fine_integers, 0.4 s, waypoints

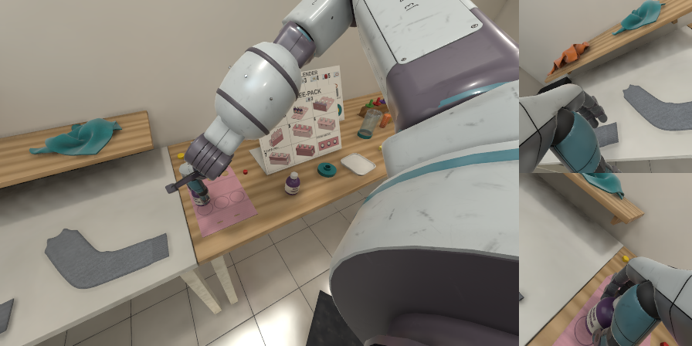R 613 -233 85, 0 0 -100, 98 -18 0, 45, tips 21 24 153, 30 90 155, 5 90 154. L 599 253 196, 0 0 -100, -100 0 0, 84, tips 21 -6 154, 30 -110 154, 6 -110 154. Base. Head -49 45. Camera 201 -62 572, 47 -54 -70, -76 -65 0
61315,-23292,8523,24092,20153,47,4517,2124,2415,15295,3032,8963,15454,549,8981,15431,59865,25316,19593,-22164,22217,5,8431,2144,-573,15376,2974,-11042,15444,593,-11047,15443,0,0,0,-8587,7779

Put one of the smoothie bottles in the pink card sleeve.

61075,-23184,5907,24090,20158,41,3049,2247,4121,14990,2985,7803,15235,576,8421,15293,59892,25345,19561,-22169,22223,5,8453,2161,-534,15375,2969,-10996,15471,593,-11071,15445,14,8,1,-8587,7779
